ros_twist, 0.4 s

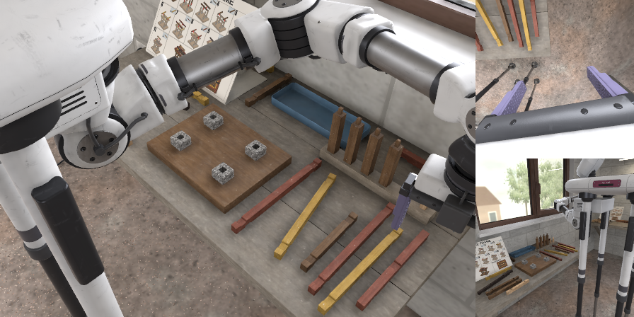R 483 -478 390, 0 0 -100, 18 -98 0, 110. Base. Camera 35 -552 925, 48 51 -72, 72 -69 -1

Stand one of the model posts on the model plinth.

twist: {linear: {x: 0.181, y: 0.114, z: -0.059}, angular: {x: -0.01, y: 0.00, z: 0.71}}
gripper: {position: 0.050}
cmd_vel: {linear: {x: 0.000, y: 0.000}, angular: {z: 0.000}}
